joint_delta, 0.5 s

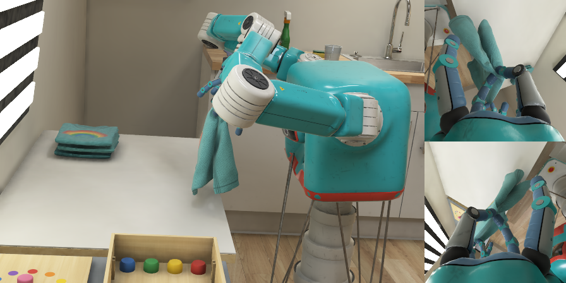R joints 105 43 -55 132 90 -92 -42, 334 -36 997, 39 24 -89, -86 45 -25, 0, tips 0 -7 121, 75 0 122, 0 4 117, -85 0 118. L joints 93 55 -44 136 -86 97 148, 349 113 997, 37 -22 -90, 69 72 11, 0, tips 0 10 121, 75 0 122, 0 -3 117, -76 0 122. Torso joints 311. Base. Camera 447 1573 1343, -6 -96 -28, -100 4 8

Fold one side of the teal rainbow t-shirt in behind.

R495480491490489511443500t500522482i500500500m500474476r500500499 L483528524546531487586500t500476481i500500500m500526476r499500500 B500500500
